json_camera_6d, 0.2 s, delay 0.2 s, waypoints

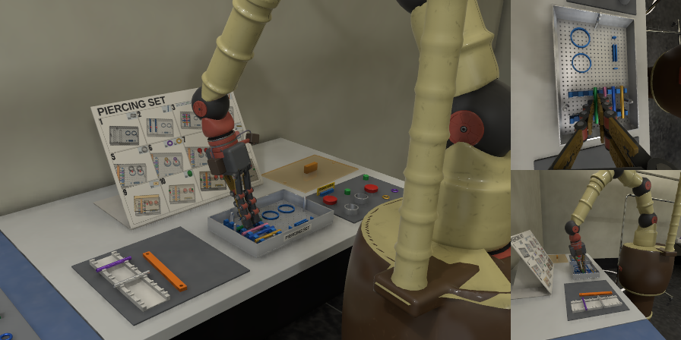R -18 110 1250, 28 92 28, 65 3 -76, 7. Base. Camera 605, 2 -93 -37
{"arm": {"position": [-0.018, 0.110, 1.250], "rotation": [0.704, -0.400, 0.586, 0.650, 0.032, -0.759], "gripper": 0.007}, "base": [0.000, 0.000, 0.000]}

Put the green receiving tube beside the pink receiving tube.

{"arm": {"position": [-0.018, 0.110, 1.249], "rotation": [0.699, -0.402, 0.592, 0.657, 0.032, -0.753], "gripper": 0.011}, "base": [0.001, 0.000, 0.000]}
